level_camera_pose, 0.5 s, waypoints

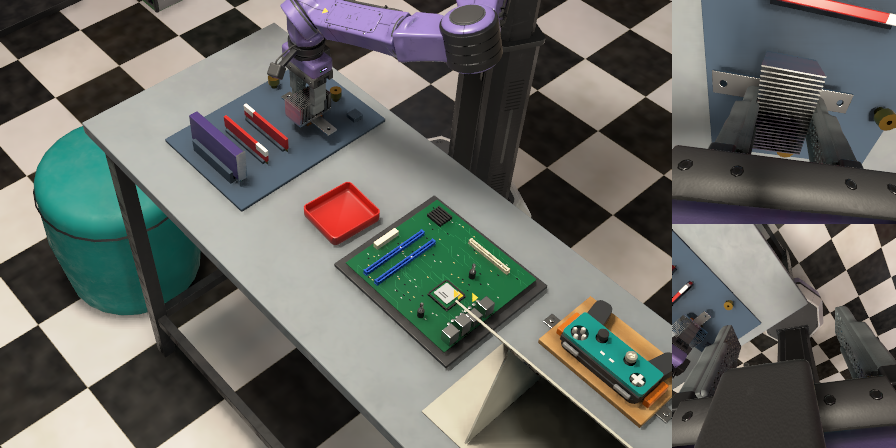R -257 992 1627, 0 100 0, -27 0 96, 94. L -57 1251 1373, 0 100 0, -66 0 75, 46. Base. Camera 1325, 0 76 64, 100 0 0
R436748657500600500473500596094 L486813593500600500434500575046 B500500500

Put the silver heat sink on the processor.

L486808593499600500434500575035
